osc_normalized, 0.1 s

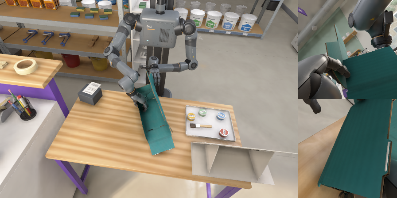R 617 -66 833, 2 -16 -99, -4 99 -16, 29, tips 20 40 121, 27 83 125, 6 87 126, -16 88 121. L 485 13 918, 78 13 -62, -60 -14 -79, 74, tips 17 -2 124, 28 -93 125, 6 -92 124, -17 -91 121. Base. Camera 1391 75 1752, -68 -6 -73, -13 99 3

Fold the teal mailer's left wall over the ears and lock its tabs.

[0.000, 0.000, 0.000, 0.000, 0.000, 0.000, 0.39, 0.000, 0.000, 0.000, 0.000, 0.000, 0.000, 0.000, 0.000, 0.000, 0.000, 0.000, 0.000, -0.042, 0.008, -0.004, 0.000, 0.000, 0.000, -0.30, 0.000, 0.000, 0.000, 0.000, 0.000, 0.000, 0.000, 0.000, 0.000, 0.000, 0.000, 0.000, 0.000, 0.000, -0.001]
